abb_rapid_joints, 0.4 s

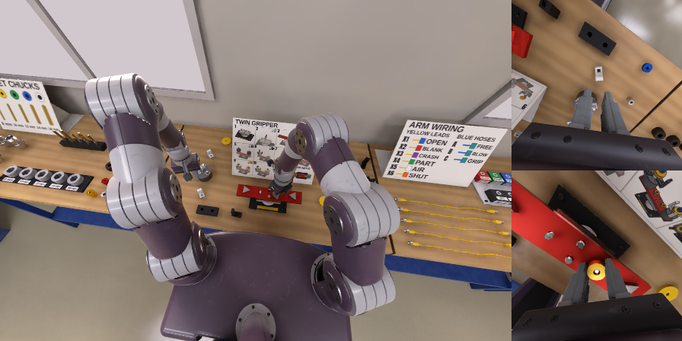R joints -24 37 32 95 0 16 154, 394 -38 89, 0 0 -100, 76 -65 0, 29. L joints 24 24 23 111 0 22 -4, 371 330 182, 0 0 -100, -36 93 0, 19. Torso joints 842. Base. Head 8 57. Camera 12 12 854, 54 8 -84, 14 -99 0
T_ROB_R: MoveAbsJ [-24.1,37.5,31.9,95.0,0.3,15.6,154.4], vmax, fine, tool0;
T_ROB_R: g_MoveTo 28.9;
T_ROB_L: MoveAbsJ [24.4,24.0,22.7,111.0,0.3,22.3,-3.5], vmax, fine, tool0;
T_ROB_L: g_MoveTo 19.5;
Set_torso [841.8];
Set_base [0.0,0.0,0.0];
Set_head [8.3,57.2];

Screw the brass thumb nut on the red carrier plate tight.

T_ROB_R: MoveAbsJ [-24.2,37.4,32.0,95.1,0.2,15.4,162.4], vmax, fine, tool0;
T_ROB_R: g_MoveTo 0.0;
T_ROB_L: MoveAbsJ [24.4,23.9,22.7,111.0,0.4,22.2,-3.6], vmax, fine, tool0;
Set_base [0.1,0.0,0.0];
